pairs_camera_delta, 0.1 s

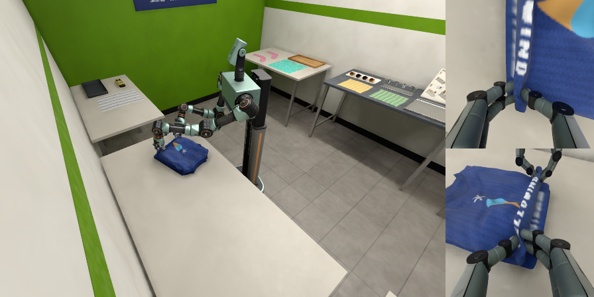R -363 -101 1637, -17 98 -4, -97 -16 19, 1, tips 0 -8 143, 12 9 145, -12 10 145. L -466 9 1515, -16 63 76, 81 52 -26, 3, tips 0 9 142, 12 -11 145, -12 -11 145. Base. Camera 1895, 0 -75 -67

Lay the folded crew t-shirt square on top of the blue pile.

R: position x=-2 y=+5 z=+8 grip=-1 thumb thumb_x=+0 thumb_y=+23 thumb_z=-14 index index_x=+0 index_y=-20 index_z=-10 middle middle_x=+0 middle_y=-21 middle_z=-10 | L: position x=-3 y=+5 z=+6 rotation rx=-0.4 ry=+0.5 rz=-0.4 grip=-3 thumb thumb_x=+0 thumb_y=-23 thumb_z=-13 index index_x=+0 index_y=+19 index_z=-8 middle middle_x=+0 middle_y=+18 middle_z=-8 | base forward=+0 left=+0 turn_left=+0.0
